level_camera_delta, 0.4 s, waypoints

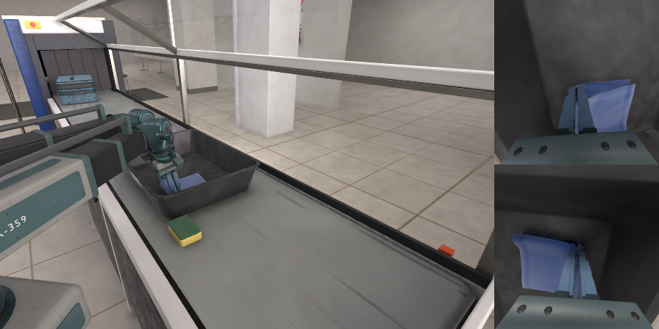R -242 486 811, 11 99 9, -79 14 -60, 7. L -325 486 924, 12 99 9, 79 -15 60, 4. Camera 529, 0 42 91, 100 1 0

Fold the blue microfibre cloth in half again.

R500452500501500499499 L500452500500500500501
